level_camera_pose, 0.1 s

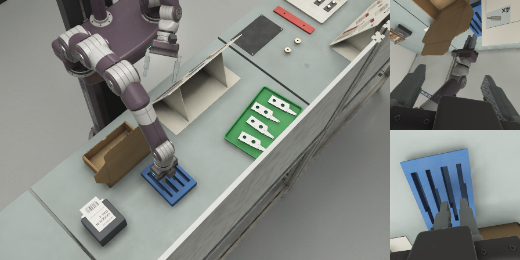R -57 1478 628, 1 100 0, -71 1 -70, 18. L -78 1229 908, -16 61 -78, 98 18 -6, 94. Base. Camera 1578, 3 87 49, 100 -4 0
R486869407501600500429501430018 L480807477484561422598518494094 B500500500

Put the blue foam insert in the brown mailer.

R486871407501600500428501430018 L481807477
